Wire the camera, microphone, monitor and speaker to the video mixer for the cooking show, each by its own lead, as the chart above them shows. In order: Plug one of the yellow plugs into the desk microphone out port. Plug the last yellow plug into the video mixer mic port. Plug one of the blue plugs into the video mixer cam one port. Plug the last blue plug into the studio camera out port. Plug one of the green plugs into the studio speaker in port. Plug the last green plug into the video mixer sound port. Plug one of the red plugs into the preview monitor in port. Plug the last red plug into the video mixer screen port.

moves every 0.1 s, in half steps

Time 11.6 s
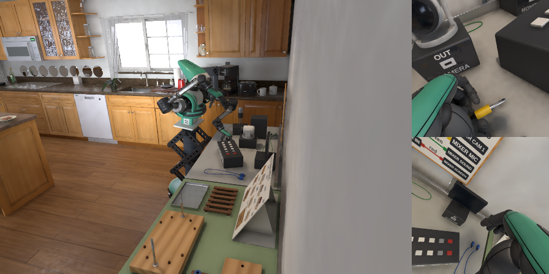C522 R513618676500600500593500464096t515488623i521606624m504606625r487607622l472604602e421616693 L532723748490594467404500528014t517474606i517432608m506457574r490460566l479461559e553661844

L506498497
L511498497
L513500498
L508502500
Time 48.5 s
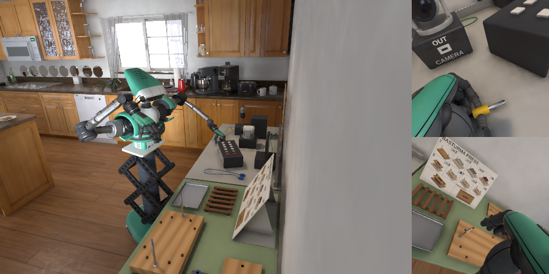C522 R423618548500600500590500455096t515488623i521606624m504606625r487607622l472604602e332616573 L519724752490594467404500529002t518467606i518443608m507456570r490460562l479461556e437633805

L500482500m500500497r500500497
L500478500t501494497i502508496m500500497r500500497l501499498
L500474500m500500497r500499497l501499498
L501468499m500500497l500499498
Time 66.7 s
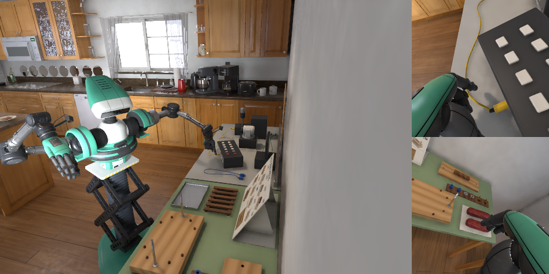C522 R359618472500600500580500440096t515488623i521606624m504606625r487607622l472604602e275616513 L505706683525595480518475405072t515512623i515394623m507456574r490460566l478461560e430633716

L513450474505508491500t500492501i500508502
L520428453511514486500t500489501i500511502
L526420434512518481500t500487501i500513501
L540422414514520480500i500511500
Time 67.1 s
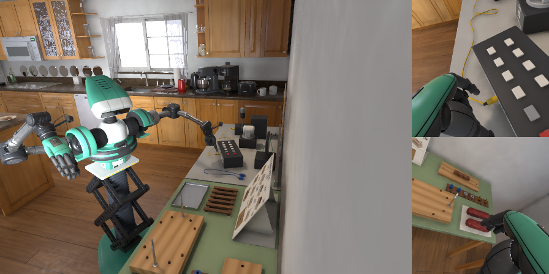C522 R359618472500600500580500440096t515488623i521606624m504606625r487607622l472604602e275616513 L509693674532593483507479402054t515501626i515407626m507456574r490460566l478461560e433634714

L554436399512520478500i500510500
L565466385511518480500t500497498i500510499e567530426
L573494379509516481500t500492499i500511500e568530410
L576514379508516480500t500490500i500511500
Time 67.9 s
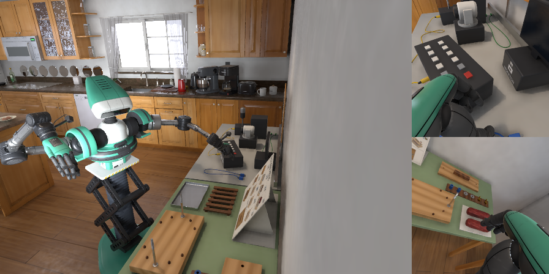C522 R359618472500600500580500440096t515488623i521606624m504606625r487607622l472604602e275616513 L537694631554583483478494403021t515480625i515431626m507456574r490460566l478461560e454648681

L540600449505520474500t500492498i501512497m500500499r500500499l501500499
L519594474502514483500t500499500i500501500m499500500r500501500l501500500e499532472
L504574490t500496499i500503499r500501500
L499542501t501484496i502513496m500500498r500500498l500500498
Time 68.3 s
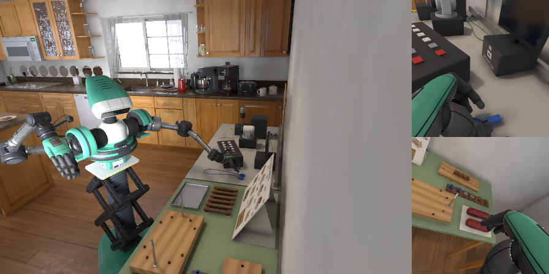C522 R360618472500600500580500440096t515488623i521606624m504606625r487607622l472604602e275616513 L543711623561576479468500405013t515474624i515436625m506456574r490460566l479461559e454655673

Lt500499500i500499500m500500501r500499500l500500501
Li499492502l500500501
Lr500500501
L501500499t499501501i499498501
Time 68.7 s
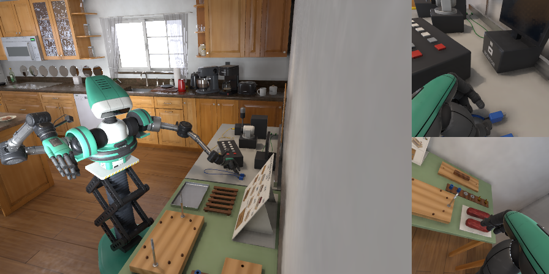C522 R359618472500600500580500440096t515488623i521606624m504606625r487607622l472604602e275616513 L543713624561576479468500405012t515472624i515434625m506456575r490460566l479461560e454656673

L517502491t500495499i500505499m500501499l500500499
L529506484501502501500t500499500i500501500m500501500l500501500
L525520485
L510532493t500502501
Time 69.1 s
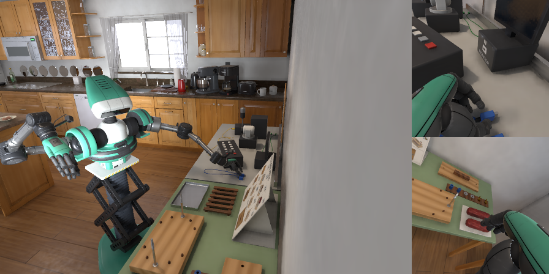C522 R359618472500600500580500440096t515488623i521606624m504606625r487607622l472604602e275616513 L547715621560577479467500406009t515471624i515436625m506457575r490460566l479461560e454657668

L500526500
Ll500499500
hold
Lt500497500i500502500
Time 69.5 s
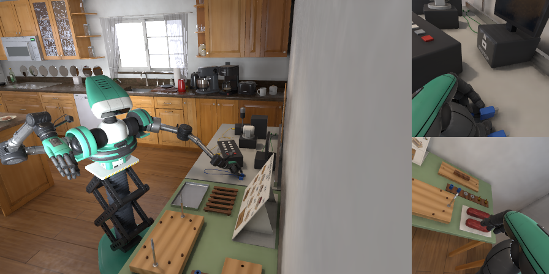C522 R359618472500600500580500440096t515488623i521606624m504606625r487607622l472604602e275616513 L547719621561577479467500406011t515472624i515435625m506457575r490460566l478461560e454659667

Lt500495500i500504500
Lt500495500i500504500
Lt500495500i500505500
Lt500496500i500505500
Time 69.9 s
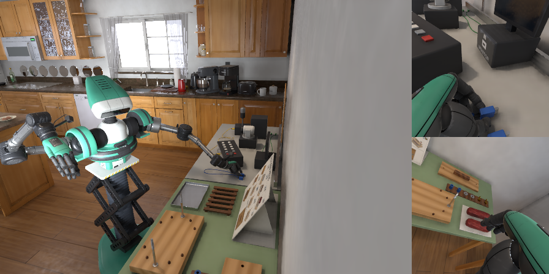C522 R359618472500600500580500440096t515488623i521606624m504606625r487607622l472604602e275616513 L547719621561577479467500406003t515466624i516440625m506457575r490460566l478461560e454659667

Lt500495500i501505500
Lt501496498i501505498m500500499
Lt501487495i502513495m500500497r500500498l501500498
Lt502478491i503521491r500500497
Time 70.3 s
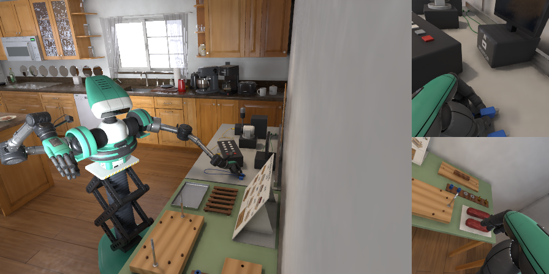C522 R359618472500600500580500440096t515488623i521606624m504606625r487607622l472604602e275616513 L547719621561577479467500406000t515465624i516442625m506457573r490460565l479461559e454659667

Lt502476490i504522490m500500497r500500497l501500497
Lt503477491m500500497r500500497
Lm500500497r500500497l501500498
Lm500500497r500500497l500500498
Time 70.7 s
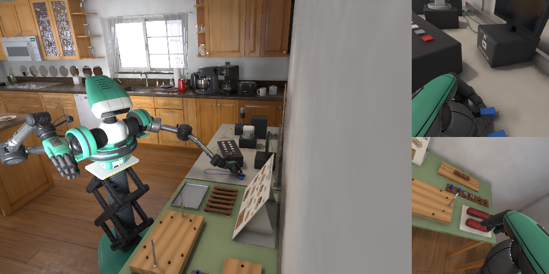C522 R359618472500600500580500440096t515488623i521606624m504606625r487607622l472604602e275616513 L547719621561577479467500406000t515463624i517443625m506457570r490460561l479461556e454659667

Li503522490m500500497r500500497l500500498
hold
L500494500m500500497r500499498l500499498
L499488499
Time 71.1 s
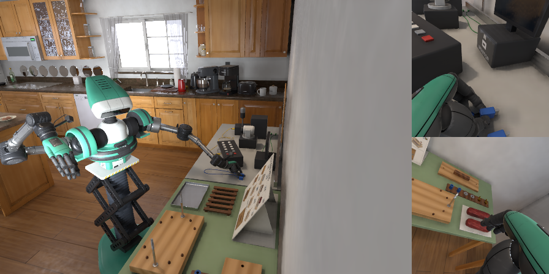C522 R359618472500600500580500440096t515488623i521606624m504606625r487607622l472604602e275616513 L547718621561577479467500406000t515464624i516443625m506456566r490460559l479460553e454658667

L501478499m500500497r500499498l500499498
L501472499
L501462501
L500458500m500499499r499499499l500499499
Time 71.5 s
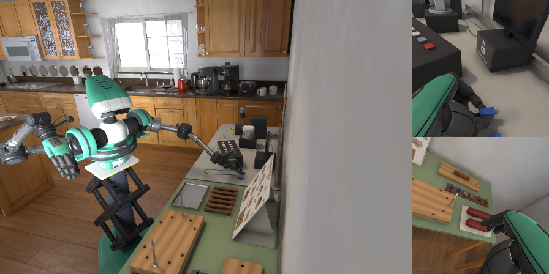C522 R359618472500600500580500440096t515488623i521606624m504606625r487607622l472604602e275616513 L547713621561577479467500406000t515464624i516443625m506456564r490459557l478459552e454657668

L501470501
L500488500
Lt504477490r500498500
hold
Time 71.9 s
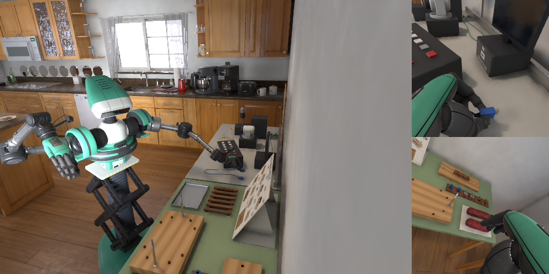C522 R359618472500600500580500440096t515488623i521606624m504606625r487607622l472604602e275616513 L547709621561577479467500406000t515463624i516443625m506455563r490458556l478458551e455655669

L500494500
L497474503497498503500
L490450507492496506500e503472523
L470436526479488516500
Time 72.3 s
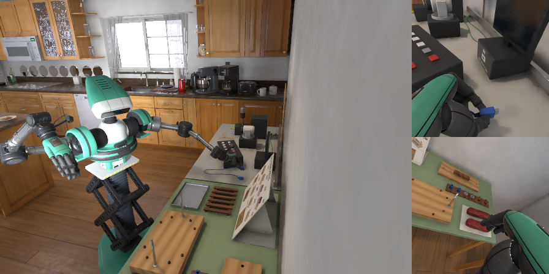C522 R360618472500600500580500440096t515488623i521606624m504606625r487607622l472604602e275616513 L546704621559577478468497405000t515463624i516443625m506455563r490457556l478458551e455653671

L448434547467480526500
L431440573454476531500
L421446593450474530500
L417456608448474526500
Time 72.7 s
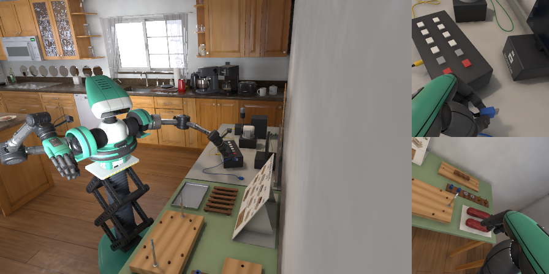C522 R360618472500600500580500440096t515488623i521606624m504606625r487607622l472604602e275616513 L533692634550579464486466407000t515463624i516443625m506455563r490457556l478458551e450646691

L416464613448476523500
L418474616448478517500
L423482620448478514500
L433490626449478510500t504478491e368422590
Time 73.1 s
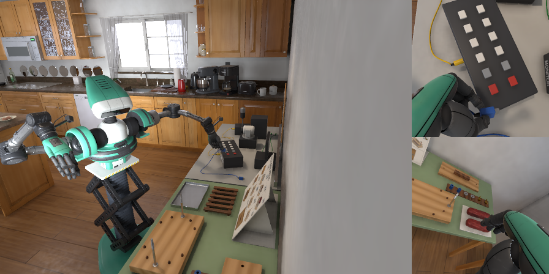C522 R359618472500600500580500440096t515488623i521606624m504606625r487607622l472604602e275616513 L517686657549568445506434425000t515463624i516443625m506455563r490457556l478458551e429631716

L442492632449478507500e369442569
L449494639448478503500e371462552
L453498646448478497500e378484539
L456512648446476493500e386514530
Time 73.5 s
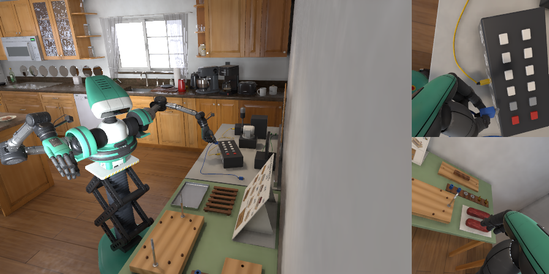C522 R359618472500600500580500440096t515488623i521606624m504606625r487607622l472604602e275616513 L506685684558546433517413454000t515463624i516443625m506455563r490457556l478458551e403622728

L460528641445474489500e400552524
L470554628444474483500
L480576608448476479500
L492596567467482485500
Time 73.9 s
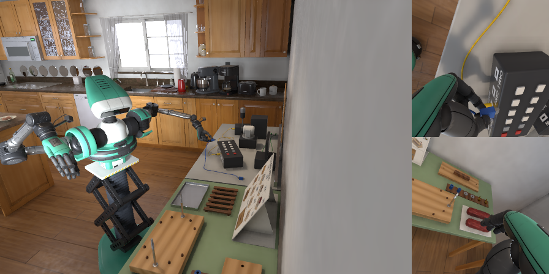C522 R359618472500600500580500440096t515488623i521606624m504606625r487607622l472604602e275616513 L500693710573512433511401494000t515463624i516443625m506455563r490457556l478458551e387637731

L501600525484492493500
L504582501
L503560497
L500532497
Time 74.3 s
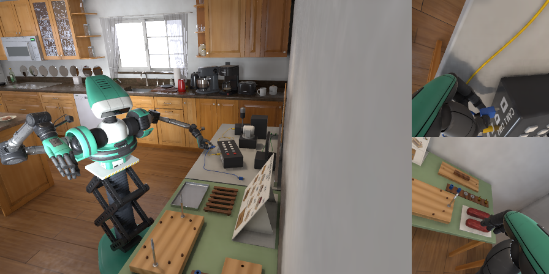C522 R360618472500600500580500440096t515488623i521606624m504606625r487607622l472604602e275616513 L501710713576505435508400502000t515463624i516443625m506455563r490457556l478458551e389649730

hold
hold
hold
L513500504501506501500
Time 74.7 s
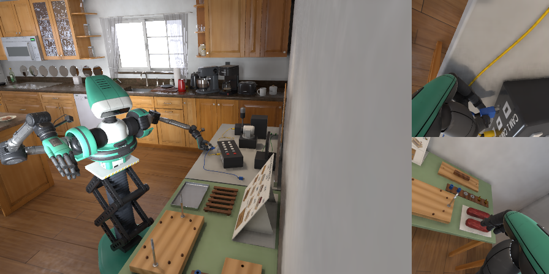C522 R359618472500600500580500440096t515488623i521606624m504606625r487607622l472604602e275616513 L500711713576505435508400502000t515463624i516443625m506455563r490457556l478458551e389649730

L524500506500514500500
L521500504500512500500
hold
L504498501
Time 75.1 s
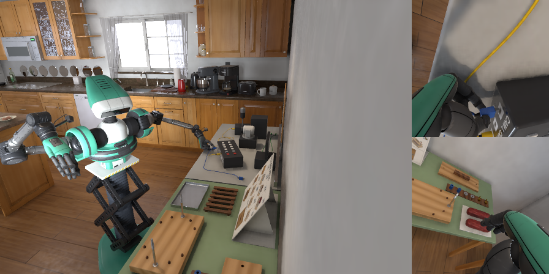C522 R360618472500600500580500440096t515488623i521606624m504606625r487607622l472604602e275616513 L504712714571506430508400501000t515463624i516443625m506455563r490457556l478458551e395650729

L507498501
L510498501
L510500501
hold
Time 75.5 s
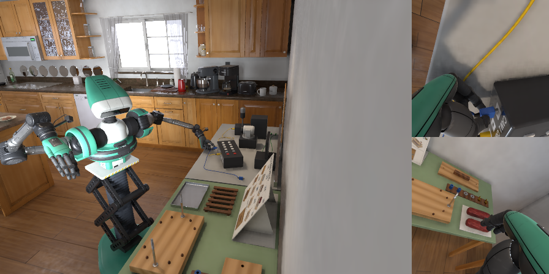C522 R359618472500600500580500440096t515488623i521606624m504606625r487607622l472604602e275616513 L505711714571506430508400501000t515463624i516443625m506455563r490457556l478458551e396650729

hold
hold
L506498500507500504500
L508498500512500508500
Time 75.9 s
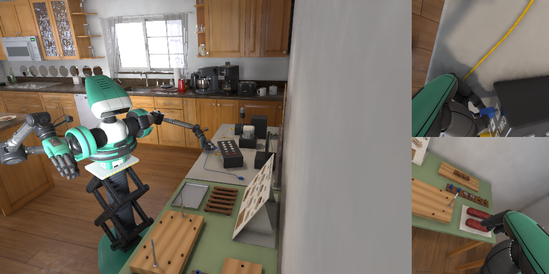C522 R359618472500600500580500440096t515488623i521606624m504606625r487607622l472604602e275616513 L505711714571507430510400499000t514463624i516443625m506455563r490457556l478458551e397649729

L508500500495500509500
L510502501478500506500t506478491e515532490
L513500501485500508500e517530491
L514496502503500511500
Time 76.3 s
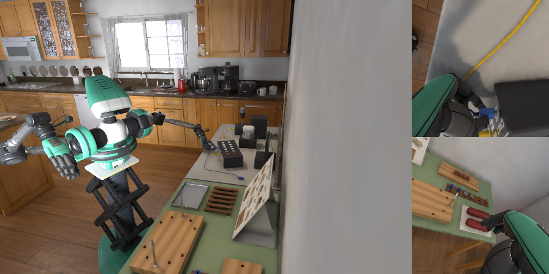C522 R359618472500600500580500440096t515488623i521606624m504606625r487607622l472604602e275617513 L506712714570507429515401506000t513463623i516443625m506455563r490457556l478458551e399652728

L520492502506500520500
L527494503502500527500t509479492
L526494502499500518500
L521498501t506479492
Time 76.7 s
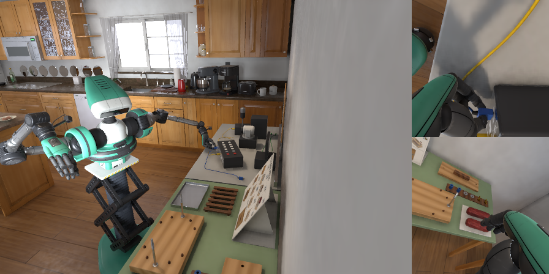C522 R359618472500600500580500440096t515488623i521606624m504606625r487607622l472604602e275616513 L508711715568519429529404503000t511461623i516441625m506455563r490457556l478458551e406647727

hold
hold
hold
hold
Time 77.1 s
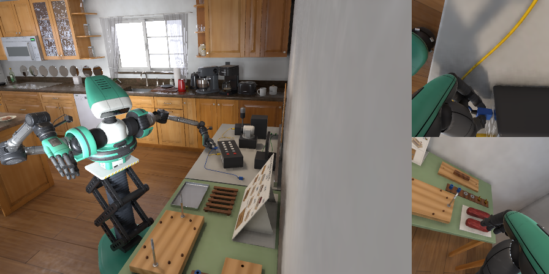C522 R359618472500600500580500440096t515488623i521606624m504606625r487607622l472604602e275616513 L508711716568519429530405503000t509460622i516441626m506455563r490457556l478458551e407647727

L521496498499498510500t509482493i505525489
L527496501499498518500
L527498501499498516500
hold
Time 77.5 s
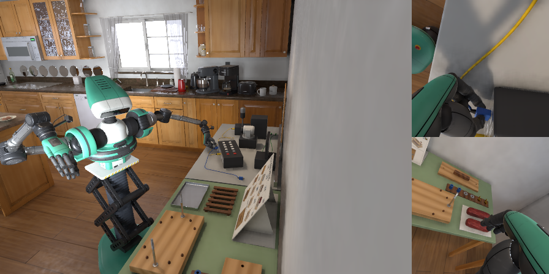C522 R359618472500600500580500440096t515488623i521606624m504606625r487607622l472604602e275616513 L510711716566525429539408504000t507459622i516440626m506455563r490457556l478458551e412646725

hold
L514498497
Lt513484494i505525489
hold
hold
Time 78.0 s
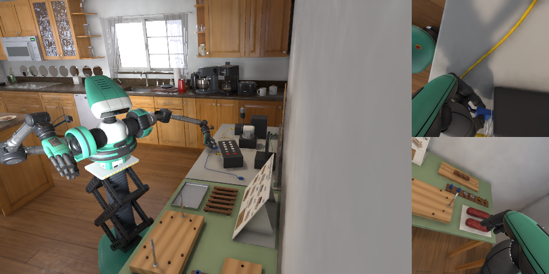C522 R359618472500600500580500440096t515488623i521606624m504606625r487607622l472604602e275616513 L510711716566525429539408504000t507459621i515440626m506455563r490457556l478458551e413646725

L513498493500488503500
L512498490500480506500
L512498487499476507500
L514498488497478506500
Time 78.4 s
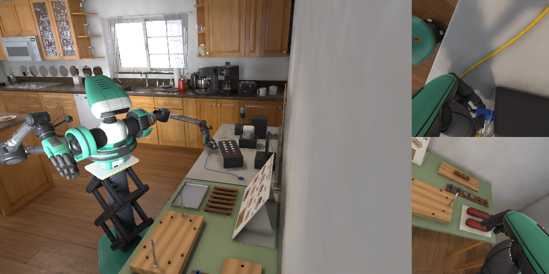C522 R359618472500600500580500440096t515488623i521606624m504606625r487607622l472604602e275616513 L510711715573528438542410509000t508459622i516440626m506455563r490457556l478458551e410644726

L515498492500486503500
L517500494
Lt514483494
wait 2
L505500494
